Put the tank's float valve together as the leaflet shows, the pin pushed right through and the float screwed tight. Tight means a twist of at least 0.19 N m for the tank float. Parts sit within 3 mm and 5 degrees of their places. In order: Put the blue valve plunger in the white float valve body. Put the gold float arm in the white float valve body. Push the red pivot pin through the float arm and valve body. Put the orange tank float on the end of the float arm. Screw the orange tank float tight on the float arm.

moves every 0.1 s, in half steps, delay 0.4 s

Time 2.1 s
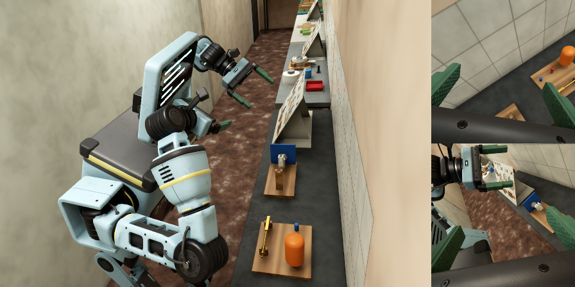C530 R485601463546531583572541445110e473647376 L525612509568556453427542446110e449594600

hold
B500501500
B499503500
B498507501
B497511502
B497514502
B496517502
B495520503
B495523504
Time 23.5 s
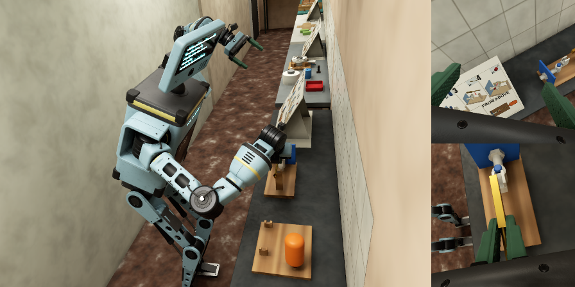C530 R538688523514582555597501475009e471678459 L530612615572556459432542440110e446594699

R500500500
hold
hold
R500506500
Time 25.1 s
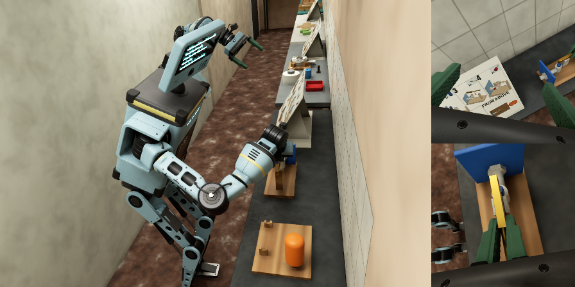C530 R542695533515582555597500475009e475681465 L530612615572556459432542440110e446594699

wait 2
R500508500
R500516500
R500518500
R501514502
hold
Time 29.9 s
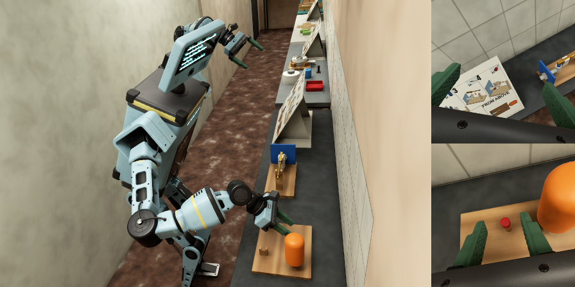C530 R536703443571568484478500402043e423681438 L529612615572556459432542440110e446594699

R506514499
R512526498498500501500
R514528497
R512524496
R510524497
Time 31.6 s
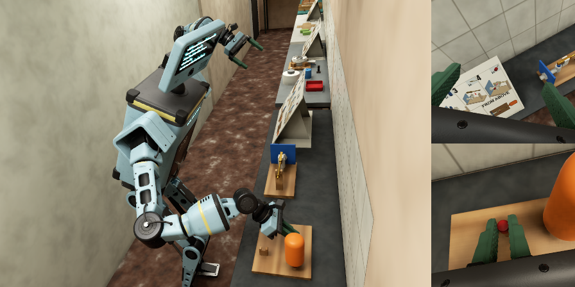C530 R540711442571568484479500402015e425686440 L530612615572556459432542440110e446594699

R500488500
R500476500
R499464498
R500456500
R497458508495496498500
R495466516488490495500
R490480528482484491500
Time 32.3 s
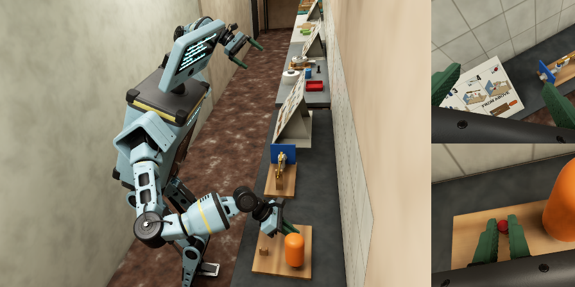C530 R540708442571568484478500402014e426684440 L530612615572556459432542440110e446594699

R487492539477480490500e473488492
R487496543473476487500
R485496544473476487500
R485496544476476488500
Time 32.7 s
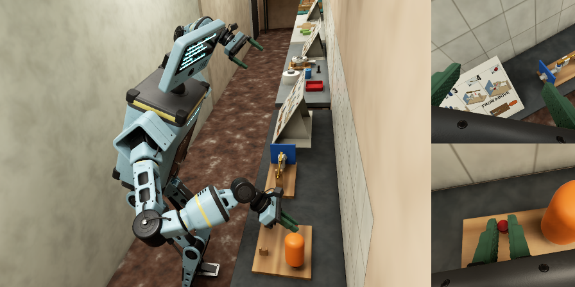C530 R539700444574565483483494402014e424682438 L530612615572556459432542440110e446594699

R486496546475476486500
R485494544473476487500
R485496544473476487500
R485496544473476487500
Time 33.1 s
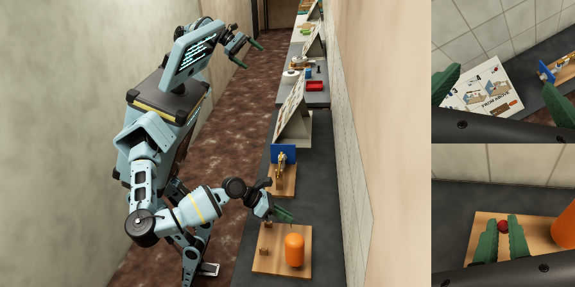C530 R536699454582555485499475403014e418680437 L530612615572556459432542440110e446594699

R486496546474476489500
R484496547474476489500e485512506
R484496547473478487500e477548521
R483496545475478486500e473572535
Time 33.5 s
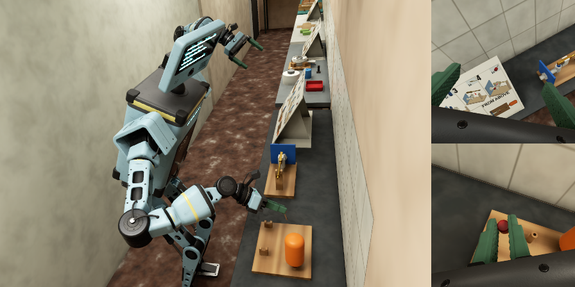C530 R533698464589545490513455412014e414679437 L529612615572556459432542440110e446594699

R484494542475478486500e472568537
R485496544473476487500e477552533
R484496547473476487500e480538526
R484498547473478487500e483528520
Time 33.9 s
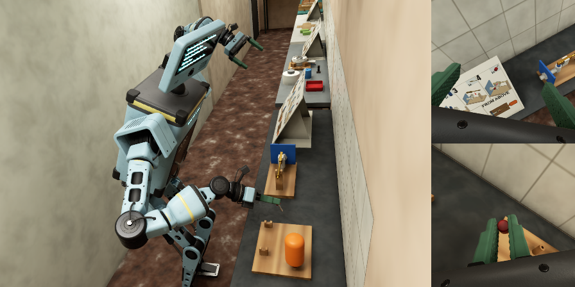C530 R529697474594535498523436427014e409688441 L530611615572556459432542440110e446594699

R485496549473478487500e488520515
R486496550473476487500e490514512
R485498553473476487500e496508509
R487500557474476489500e501508506
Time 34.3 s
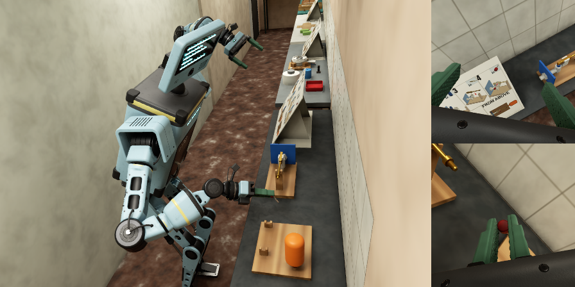C530 R525696484596527509528420446014e404697447 L530612615572556459432542440110e446595699

R489500560474476489500e507508505
R491498564473476487500e514510506
R492500567473476487500e520520512
R498502573473476487500e529530521
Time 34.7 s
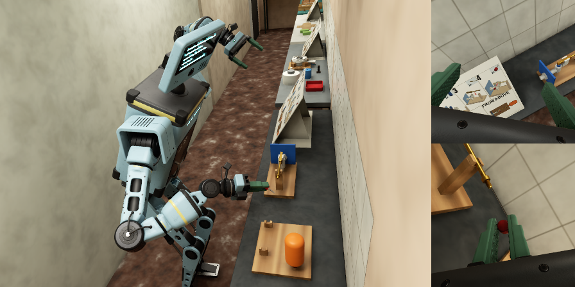C530 R522696496595521521527409469014e403700449 L529612615572556459432542440110e446594699

R502502580473476487500e538538530
R507504591474476489500e548550545
R514506599474478489500e556558563
R519506601474478489500e560560575
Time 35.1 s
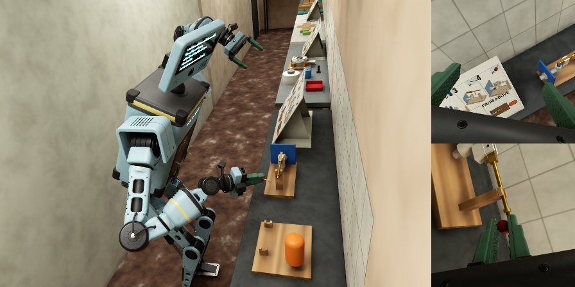C530 R521696510592518534522403494014e408704452 L530612615572557459432542440110e446594699

R523506592477482492500e556556581
R528502566487488493500e549542571
R530500541
R519502519
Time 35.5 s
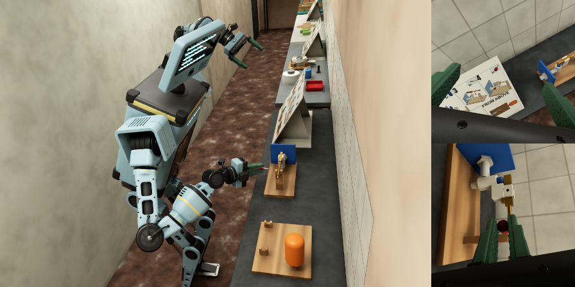C530 R523697531587518546512402517014e420717465 L529611615572556459433543440110e446594699

R506500503498500501500
hold
hold
R500500500
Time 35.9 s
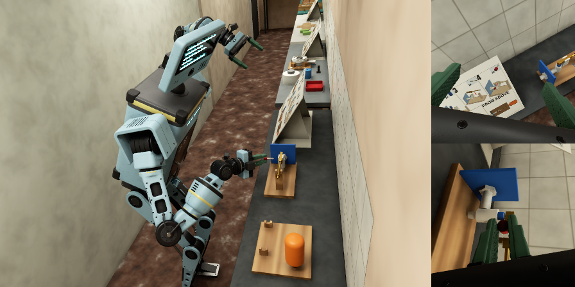C530 R529698544584519551507403525014e428723477 L530612615572556459432542440110e446594699

hold
R504500500
R512502498
R517502498
R514502497
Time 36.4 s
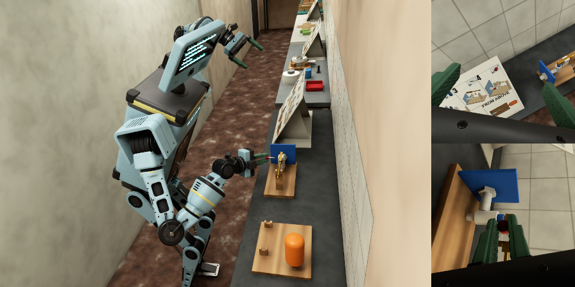C530 R530697544584520551507404526014e428723476 L530612615572556459432542440110e446594699

R510500497
R510500497
R510500497
R512500496
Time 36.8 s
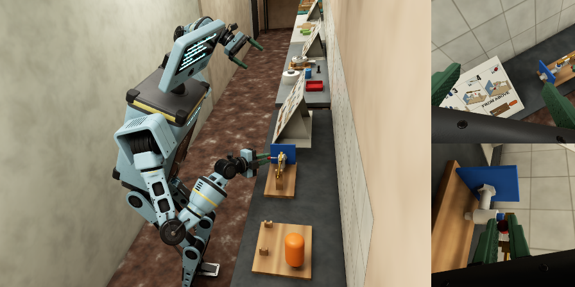C530 R532698543584520551507404526014e431722476 L530612615572556459432542440110e446594699

R512500498
R514500497
R516502496
R516502496
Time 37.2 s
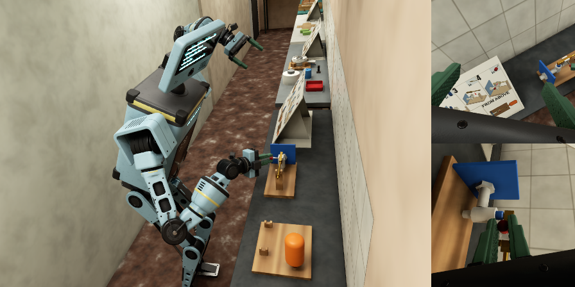C530 R535698543584520551507404526014e432722476 L529612615572556459432542440110e446594699

R514500497
R512500496
hold
R502500499
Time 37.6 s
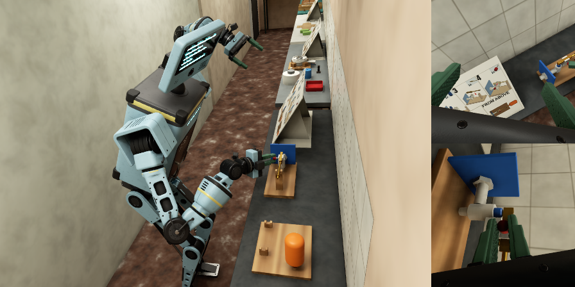C530 R538698542584520551507404526014e435721475 L529612615572556459432542440110e446594699

hold
hold
R502500499500500500516
hold
hold
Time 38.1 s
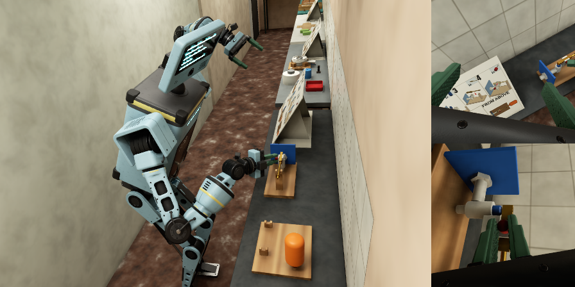C530 R539698541584520551507404526014e436720475 L529612615572556459432542440110e446594699

hold
hold
hold
R484498486
